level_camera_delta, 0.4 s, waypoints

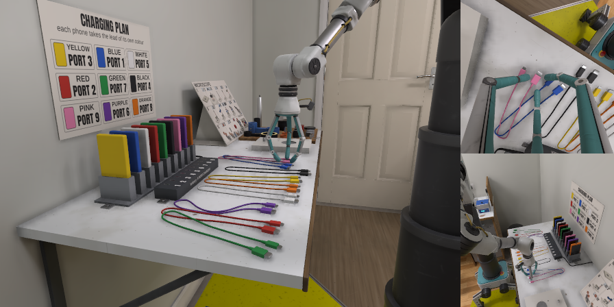R 181 267 964, 0 100 0, -33 0 -94, 36, tips 0 -25 199, 21 13 200, -21 12 199. Base. Camera 286, 0 25 97, 100 2 0

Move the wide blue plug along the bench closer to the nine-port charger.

R501508500500500500501t500500500i501499500m500500500 B500500500
